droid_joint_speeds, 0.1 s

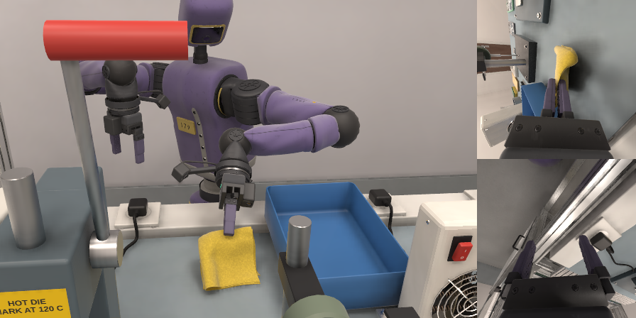R joints 111 7 -77 88 -80 104 -96, 355 47 110, 0 0 -100, 0 100 0, 68. L joints 84 91 -79 133 -149 77 4, 393 361 65, 68 48 -56, -37 -44 -82, 4. Torso joints 209. Camera 870 755 468, -72 -57 -40, -62 78 2

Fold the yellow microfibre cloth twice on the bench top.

[0.00, 0.00, 0.00, 0.00, 0.00, 0.00, 0.00, 0.00, -0.03, -0.01, -0.02, 0.01, -0.04, 0.01, 0.04, 0.91, 0.000]
